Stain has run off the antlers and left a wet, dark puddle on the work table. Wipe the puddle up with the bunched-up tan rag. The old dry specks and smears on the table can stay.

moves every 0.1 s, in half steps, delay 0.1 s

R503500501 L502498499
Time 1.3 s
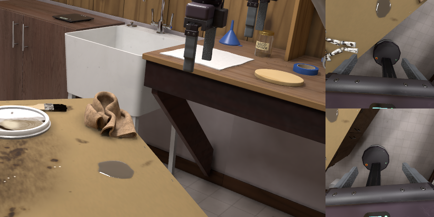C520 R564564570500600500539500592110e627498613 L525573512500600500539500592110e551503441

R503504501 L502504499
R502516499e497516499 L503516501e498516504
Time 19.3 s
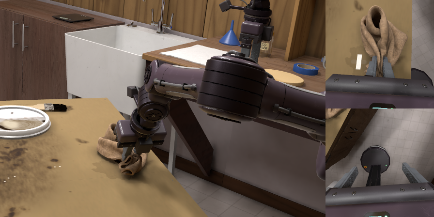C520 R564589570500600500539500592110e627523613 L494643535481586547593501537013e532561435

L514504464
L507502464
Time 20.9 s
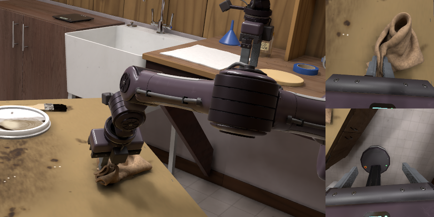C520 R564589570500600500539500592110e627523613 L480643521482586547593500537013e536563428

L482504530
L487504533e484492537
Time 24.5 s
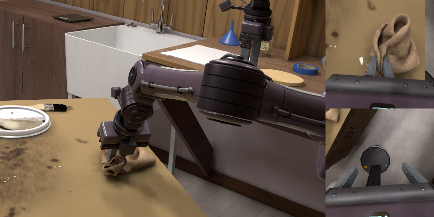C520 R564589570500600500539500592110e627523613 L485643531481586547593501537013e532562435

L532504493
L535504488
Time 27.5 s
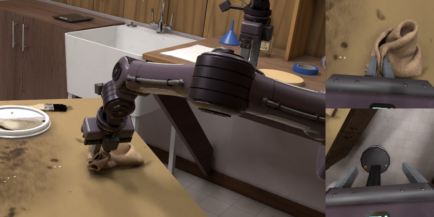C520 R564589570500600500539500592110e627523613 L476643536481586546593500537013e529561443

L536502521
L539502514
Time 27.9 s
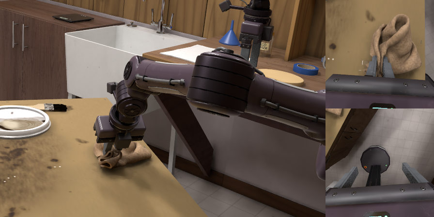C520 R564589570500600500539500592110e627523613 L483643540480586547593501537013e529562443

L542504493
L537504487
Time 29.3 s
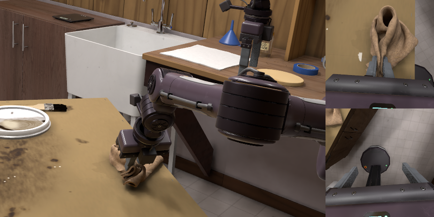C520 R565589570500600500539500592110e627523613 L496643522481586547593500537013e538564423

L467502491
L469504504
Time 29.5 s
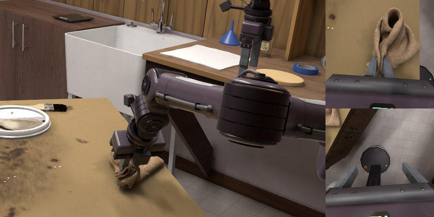C520 R564589570500600500539500592110e627523613 L492643520481586547593500537013e539565423

L474504518
L478504528e480490538
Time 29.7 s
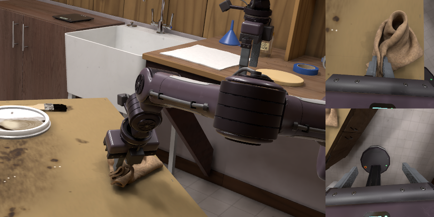C520 R564589570500600500539500592110e627523613 L489643521482586547593500537013e538564424

L481504532
L483504536
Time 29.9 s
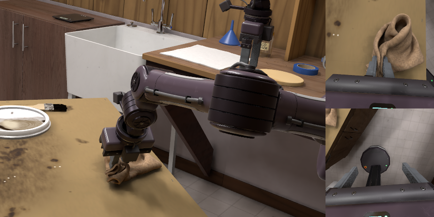C520 R564589570500600500539500592110e627523613 L487643524482586547593500537013e536563428

L484504537
L488502535
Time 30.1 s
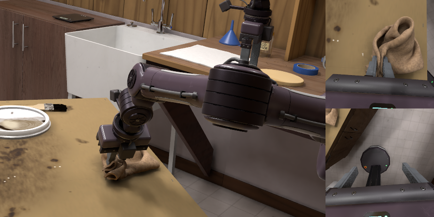C520 R564589570500600500539500592110e627523613 L484643528482587546593500537013e534563432

L491502536
L491504536
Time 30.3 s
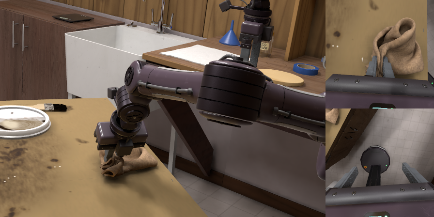C520 R564589570500600500539500592110e627523613 L483643531481587546593500537013e532562435

L489502534
L491502533
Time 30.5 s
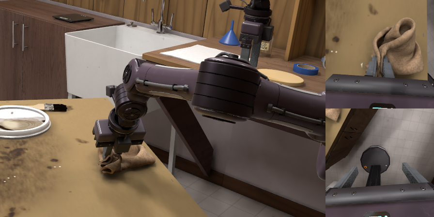C520 R564589570500600500539500592110e627523613 L481643535481587546593500537013e531562439

L491502533
L491502533
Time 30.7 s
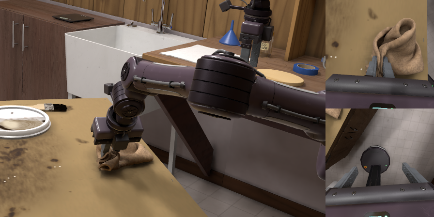C520 R564589570500600500539500592110e627523613 L480643538481587546593500537013e529562442

L493502532
L496500522
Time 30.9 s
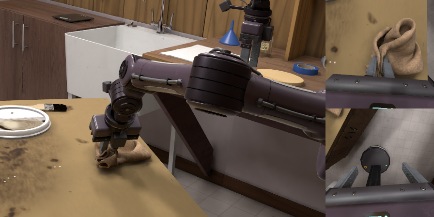C520 R564589570500600500539500592110e627523613 L479643542481587546593500537013e528562445

hold
hold
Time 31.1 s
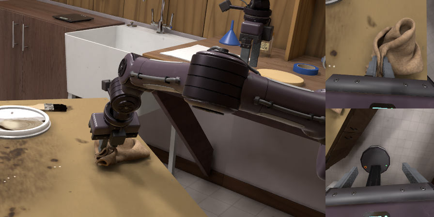C520 R564589570500600500539500592110e627523613 L478643543481587546593500537013e528562448

L503502501
hold
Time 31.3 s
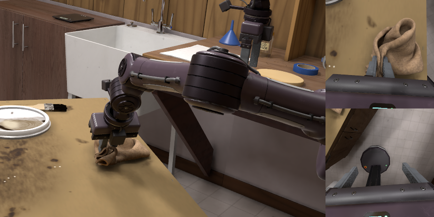C520 R564589570500600500539500592110e627523613 L478643543481586547593500537013e528562448

L501500502e500494510
L500488507
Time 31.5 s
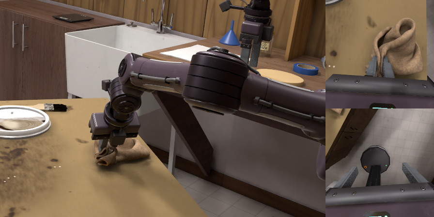C520 R564589570500600500539500592110e627523613 L478643543481586547593500537013e528563448

L497474514
L496464522
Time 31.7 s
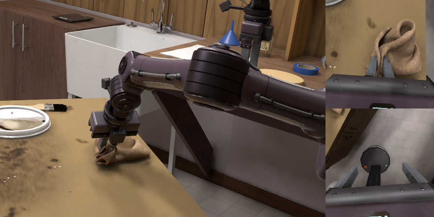C520 R564589570500600500539500592110e627523613 L478641544481587546593500537013e528561449

L493458529
L491458536
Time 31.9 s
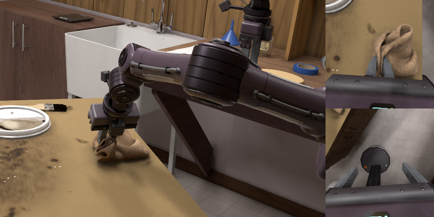C520 R564589570500600500539500592110e627523613 L477637547481587547593500537013e528560450

L490462546
L490470553
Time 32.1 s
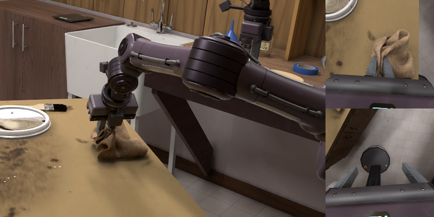C520 R564589570500600500539500592110e627523613 L476633551481587546593500537013e528558454

L492480556
L493488553
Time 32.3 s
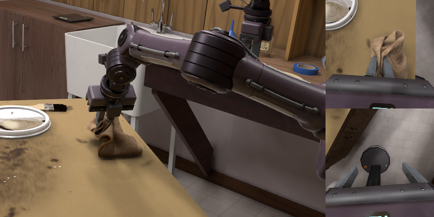C520 R564589570500600500539500592110e627523613 L474630558481587546593500537013e527557460

L492492549
L495496542
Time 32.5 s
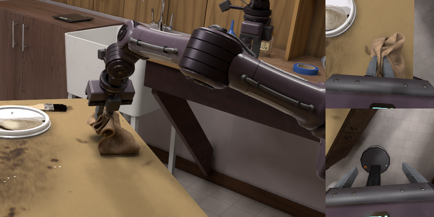C520 R564589571500600500539500592110e627523613 L473629564481587546593500537013e527557467

L496496537e506502547
L499496520
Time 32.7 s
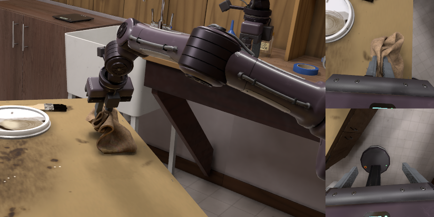C520 R564589571500600500539500592110e627523613 L472629568482587546593500537013e527558472

hold
L501498497
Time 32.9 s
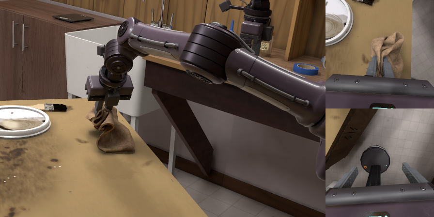C520 R564589571500600500539500592110e627523613 L472629570481587546593500537013e528557475

hold
hold
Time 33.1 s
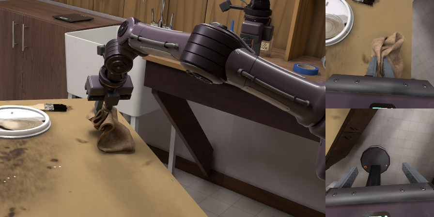C520 R564589570500600500539500592110e627523613 L472629570481587546593500537013e528557475

hold
hold
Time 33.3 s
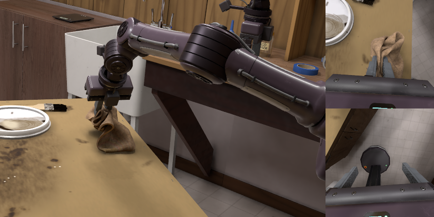C520 R564589570500600500539500592110e627523613 L472629570481587546593500537013e528558475

hold
L501496509
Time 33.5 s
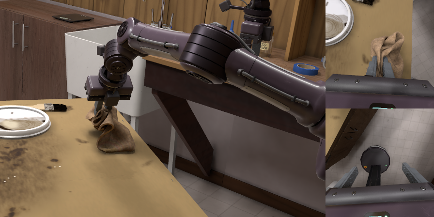C520 R564589571500600500539500592110e627523613 L472629570481587546593500537013e528558475

L502496520
L500498529
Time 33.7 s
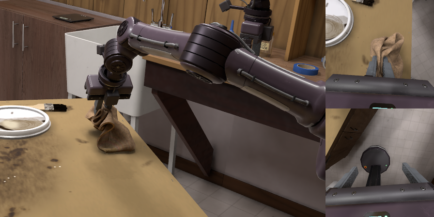C520 R564589570500600500539500592110e627523613 L471629572481587547593500537013e528558476

L497498531
L497500534
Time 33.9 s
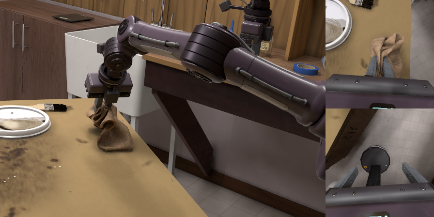C520 R564589571500600500539500592110e627523613 L471629575481587546593500537013e528558480

L498502536
L499502537
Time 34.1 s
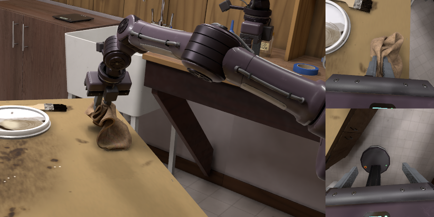C520 R564589571500600500539500592110e627523613 L470629579481587546593500537013e529559485

L497506538
L494510538
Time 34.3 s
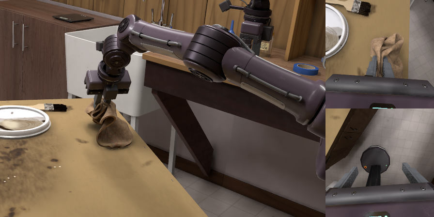C520 R564589571500600500539500592110e627523613 L470630584481587546593500537013e531561490

L494514538
L495520532
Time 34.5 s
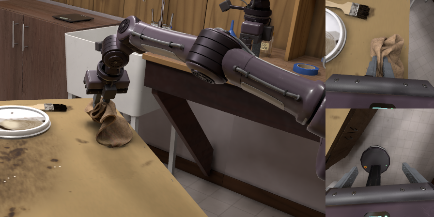C520 R564589571500600500539500592110e627523613 L468631588482587546593500537013e532564497

L497522524
L499522516
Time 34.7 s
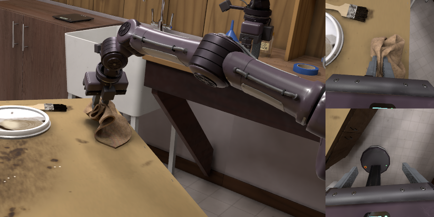C520 R564589571500600500539500592110e627523613 L468634592482587546593500537013e535567503

L501526509
L502526503
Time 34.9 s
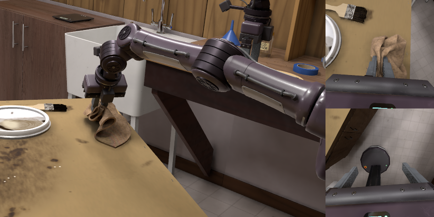C520 R564589571500600500539500592110e627523613 L467637594481587546593500537013e537571507

L504522499
L505512497
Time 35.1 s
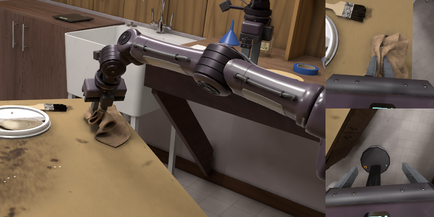C520 R564589571500600500539500592110e627523613 L467640595481587546593500537013e538573509

hold
hold
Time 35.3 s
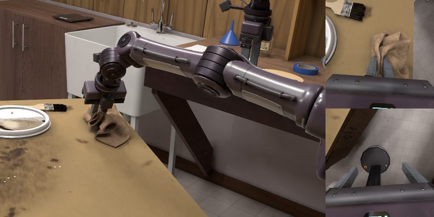C520 R564589571500600500539500592110e627523613 L467641595481587546593500537013e538574510

hold
hold
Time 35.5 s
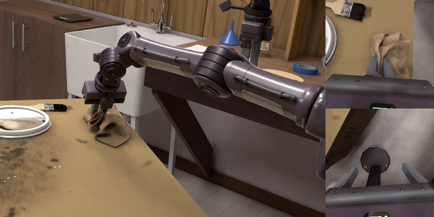C520 R565589571500600500539500592110e627523613 L467641595481587546593500537013e538575510

L504500492
L505500489
